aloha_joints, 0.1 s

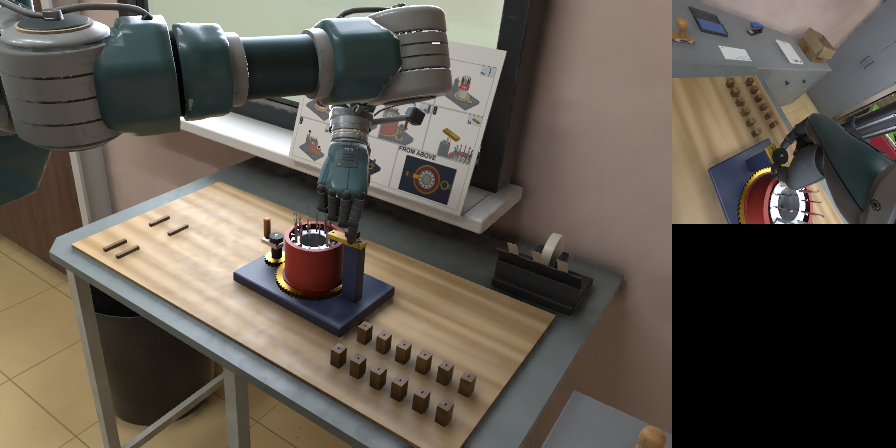R joints 93 43 -116 83 -74 102 17, 476 -267 163, 0 0 -100, -93 -37 0, 14, tips 16 28 124, 15 69 125, 6 45 69, -10 41 62, -22 41 56. Torso joints 811. Base. Camera -298 -619 636, 79 39 -48, 46 -89 4
[1.618, 0.744, -2.018, 1.456, -1.300, 1.779, 0.288, 0.15, 0.016, 0.028, 0.124, 0.015, 0.069, 0.125, 0.006, 0.045, 0.069, -0.010, 0.041, 0.062, -0.022, 0.041, 0.056, 0.811, 0.000, 0.000, 0.000]

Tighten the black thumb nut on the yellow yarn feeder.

[1.618, 0.744, -2.018, 1.457, -1.300, 1.779, 0.290, 0.14, 0.005, 0.030, 0.124, 0.026, 0.067, 0.125, 0.006, 0.045, 0.069, -0.010, 0.041, 0.062, -0.022, 0.041, 0.056, 0.811, 0.000, 0.000, 0.000]
